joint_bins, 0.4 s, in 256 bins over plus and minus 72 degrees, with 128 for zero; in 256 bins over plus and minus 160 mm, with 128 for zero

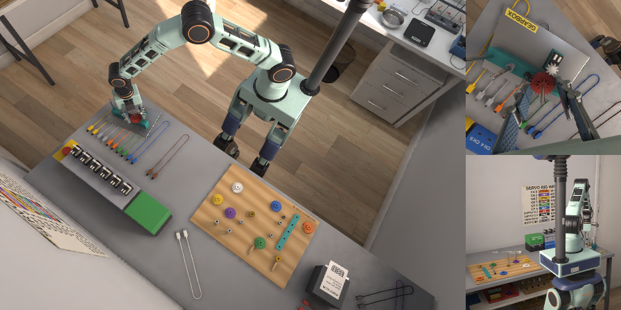R joints 47 53 0 81 0 46 -105, 422 -432 73, 0 0 -100, -84 55 0, 50. Torso joints 405. Base. Camera 781 187 1173, -39 -14 -91, -56 82 11

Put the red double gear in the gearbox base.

128 128 128 128 128 128 128 121 128 128 128 128
